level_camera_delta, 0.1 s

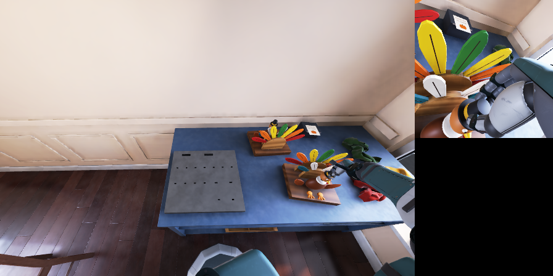R 623 637 308, -4 100 8, 76 -2 65, 21, tips 16 28 124, 21 64 125, 4 63 125. Base. Head 70 50. Camera 855, 0 77 64, 100 0 0

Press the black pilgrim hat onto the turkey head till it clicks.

R499508499500499499485t501514496i499491497m500494498 B500500500
